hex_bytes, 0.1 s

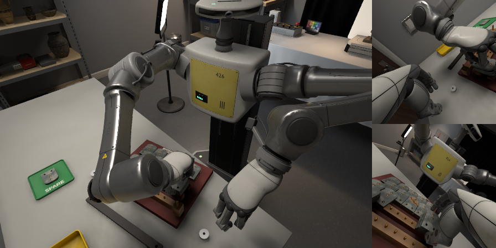R -40 509 361, 7 99 12, 53 -14 84, 53, tips 13 16 134, 26 85 136, 7 85 136, -10 44 66. L 92 462 239, 0 100 0, 79 0 61, 35, tips 14 -25 134, 25 -76 135, 7 -77 135, -11 -43 71. Base. Camera 589, -2 64 77, 100 4 0

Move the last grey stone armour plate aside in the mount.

7FE801817800800800A0D800800800800800800800800800800800800800800800800800800A73800800800800800800800800800800800800800800800
